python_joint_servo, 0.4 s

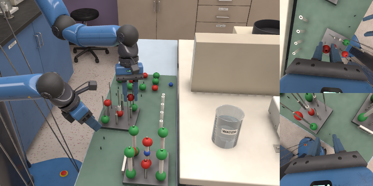R joints 7 -9 113 23 -85 130, 455 -172 91, 35 35 -87, 71 -71 0, 41. L joints -25 27 77 9 -96 132, 559 -49 124, 5 -20 -98, -97 -26 0, 26. Torso joints 843. Base. Camera 752 -860 714, -16 81 -57, 98 18 -2
right.servo_j([0.117, -0.153, 1.973, 0.404, -1.487, 2.274])
right.gripper.move(0.041)
left.servo_j([-0.440, 0.476, 1.340, 0.161, -1.676, 2.299])
left.gripper.move(0.026)
torso.move(0.843)
base.move(0.000, 0.000, 0.000)

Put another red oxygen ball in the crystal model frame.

left.servo_j([-0.440, 0.468, 1.286, 0.161, -1.617, 2.289])
left.gripper.move(0.017)
